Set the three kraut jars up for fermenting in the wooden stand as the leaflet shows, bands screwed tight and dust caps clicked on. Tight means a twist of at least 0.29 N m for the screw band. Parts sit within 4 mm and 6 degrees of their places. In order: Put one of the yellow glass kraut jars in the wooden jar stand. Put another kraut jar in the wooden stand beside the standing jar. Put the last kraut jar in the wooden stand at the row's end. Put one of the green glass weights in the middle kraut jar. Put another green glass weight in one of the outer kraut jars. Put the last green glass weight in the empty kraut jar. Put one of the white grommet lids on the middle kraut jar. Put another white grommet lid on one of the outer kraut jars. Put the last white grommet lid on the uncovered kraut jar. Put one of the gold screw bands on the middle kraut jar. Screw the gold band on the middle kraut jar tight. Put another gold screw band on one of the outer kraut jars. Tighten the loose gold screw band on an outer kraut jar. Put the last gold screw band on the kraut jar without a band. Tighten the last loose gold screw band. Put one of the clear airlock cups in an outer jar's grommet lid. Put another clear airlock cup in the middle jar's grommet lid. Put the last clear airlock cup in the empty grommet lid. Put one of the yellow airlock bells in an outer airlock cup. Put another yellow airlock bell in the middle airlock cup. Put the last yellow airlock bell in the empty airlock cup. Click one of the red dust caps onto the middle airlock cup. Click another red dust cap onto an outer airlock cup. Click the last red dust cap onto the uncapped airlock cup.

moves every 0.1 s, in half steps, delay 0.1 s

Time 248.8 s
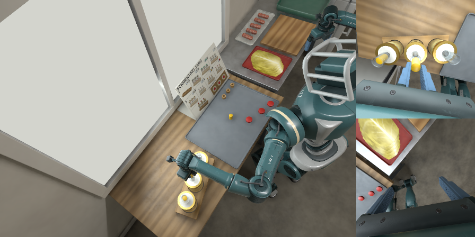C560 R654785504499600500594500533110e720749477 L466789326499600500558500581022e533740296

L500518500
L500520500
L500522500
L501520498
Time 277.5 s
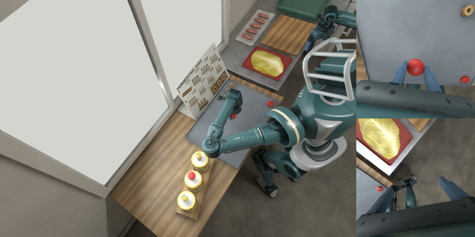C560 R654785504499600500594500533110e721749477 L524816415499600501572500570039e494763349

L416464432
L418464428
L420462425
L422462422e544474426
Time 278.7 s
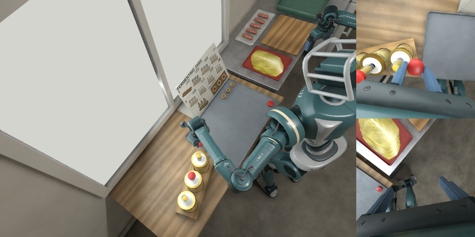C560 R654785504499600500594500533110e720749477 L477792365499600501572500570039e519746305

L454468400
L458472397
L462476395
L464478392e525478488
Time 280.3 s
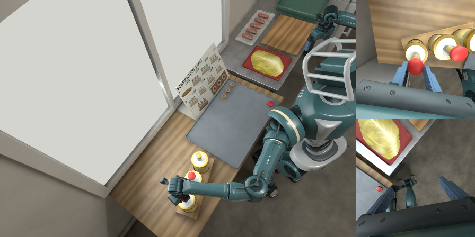C560 R654785504499600500594500533110e721749477 L456793300499600500572500570039e531743297

hold
L500506500
L500512500
L500514500e501510498
L500512500e501510498
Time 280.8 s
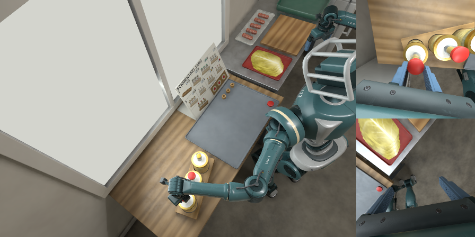C560 R654785504499600500594500533110e720749477 L456794300499600500572500570039e531743297

L500512500e498508499
L500510500
L500510500
L500508500
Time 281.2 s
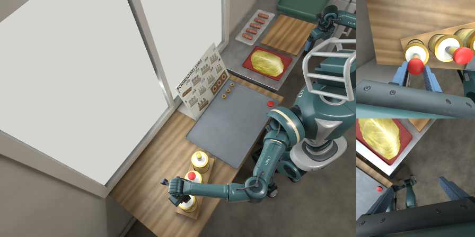C560 R654785504499600500594500533110e720749477 L456796300499600500572500570039e531745297

L500506500
L500506500
L500508500
L500508500
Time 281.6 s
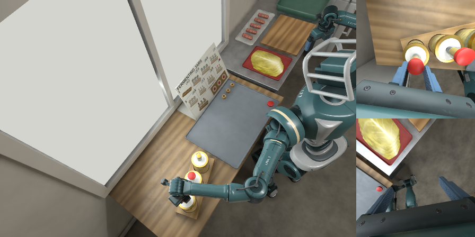C560 R654785504499600500594500533110e720749477 L456798300499600500572501570039e531745297

L500506500
L500504500
hold
hold
L500500500
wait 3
L500502500500500500514
hold
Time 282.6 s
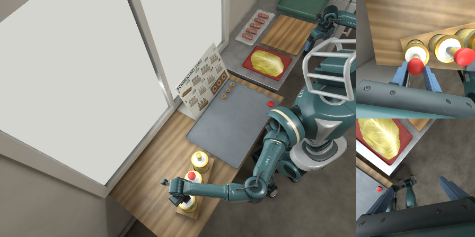C560 R654785504499600500594500533110e720749477 L456798300499600500572500570039e531745297

hold
L500502500
hold
hold
L502480504
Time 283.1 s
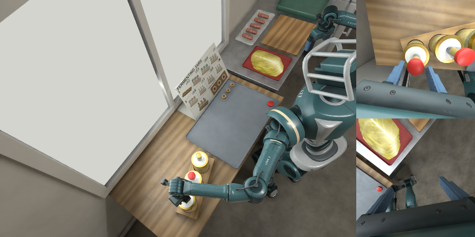C560 R654785504499600500594500533110e720749477 L456798300499600500572500570053e531745297

L504458512
L511446541500502500500
L517446572500504500500
L523460595500506500500
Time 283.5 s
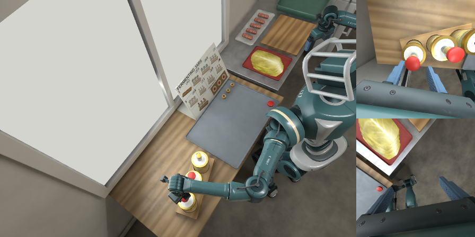C560 R654785503499600500594500533110e720749477 L457791304499600501572500569053e531742297

L528478605500506500500e496500502
L532496610501508498500
L534504611501508498500
L539512610501508498500
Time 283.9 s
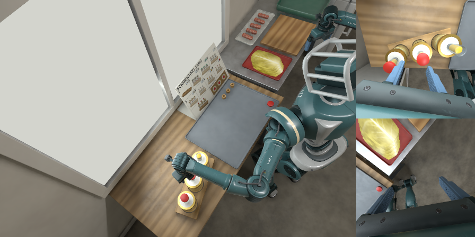C560 R654785503500600500594500533110e720749477 L463785325499600500575501566053e531741297

L543516608500508500500
L546520605500508500500e478510512
L548522601503508499500
L549524603503508499500
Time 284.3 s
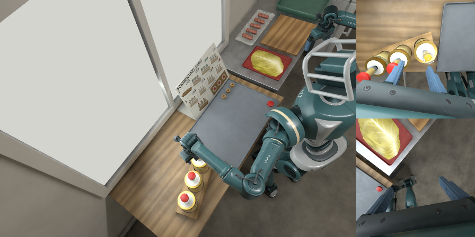C560 R654785504499600500594500533110e720749477 L471788348499600500579501561053e527742300

L552526602501508498500
L556528600501510498500
L558530596501510498500
L562530591500508500500
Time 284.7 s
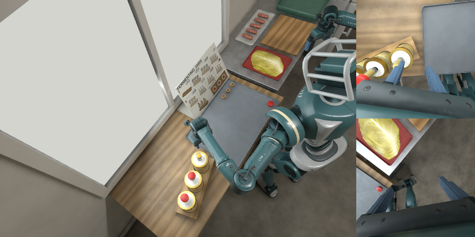C560 R654785504500600500594500533110e720749477 L483794369499600500583500556053e519743305

L566530589500508500500
L568530589500508500500
L569530587503508499500
L572532584503508499500
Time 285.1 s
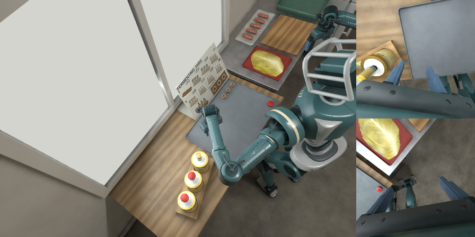C560 R654785504499600500594500533110e720749477 L496800388499600500586501551053e508747316

L574532580500508500500
L578532578500508500500
L582530576501510498500e461544599
L584530573501510498500
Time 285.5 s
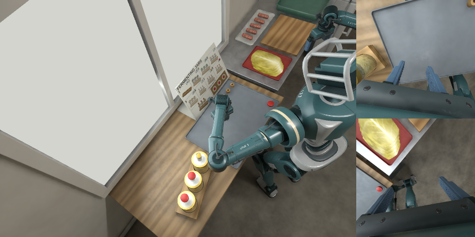C560 R654785504500600500594500533110e720749477 L512807405499600500589501546053e498757334

L583530570500508500500
L588532566500508500500
L589530564500508500500
L593530562501508498500
